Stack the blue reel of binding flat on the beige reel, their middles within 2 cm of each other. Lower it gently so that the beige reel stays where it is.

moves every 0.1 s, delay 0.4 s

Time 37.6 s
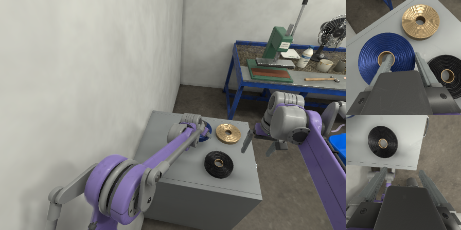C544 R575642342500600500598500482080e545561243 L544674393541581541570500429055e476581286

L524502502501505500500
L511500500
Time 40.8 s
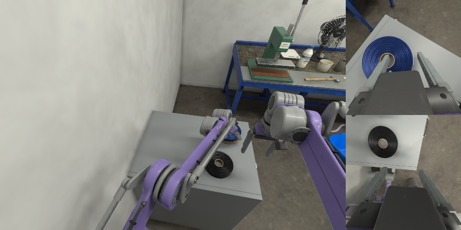C544 R575642342500600500598500482080e545561243 L581678398551581528547500412070e491604296

L488483484
L493492490
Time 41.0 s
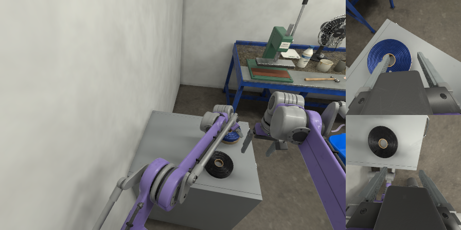C544 R575642342500600500598500482080e545561243 L579669395551581528547500412079e488596292

L497498496
hold
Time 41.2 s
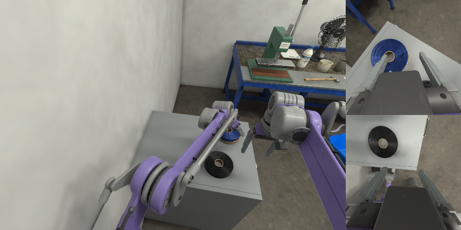C544 R575642342500600500598500482080e545561244 L576664392551581528548500412080e486592290

hold
L500500500
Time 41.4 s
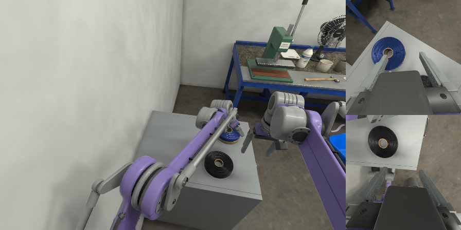C544 R575642342500600500598500482080e545561244 L574659388551581528548500412080e484586287

hold
hold
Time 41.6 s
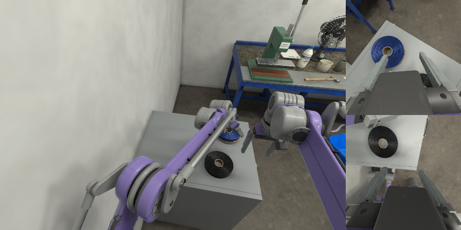C544 R575642342500600500598500482080e545561244 L573659387551581528548500412080e483585286

hold
hold
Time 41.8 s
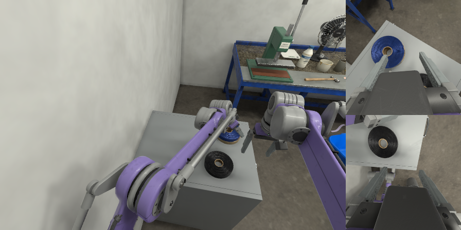C544 R575642342500600500598500482080e545561244 L573659387551581528547500412080e483585286

hold
hold
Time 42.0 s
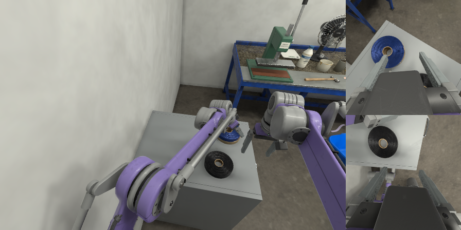C544 R575642342500600500598500482080e545561244 L573659387551581528547500412080e483585286

hold
hold
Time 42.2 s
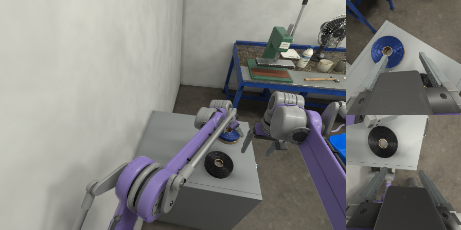C544 R575642342500600500598500482080e545561244 L573659387551581528547500412080e483585286

hold
hold
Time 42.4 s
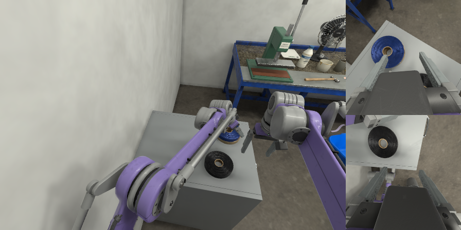C544 R575642342500600500598500482080e545561244 L573659387551581528547500412080e483585286

done
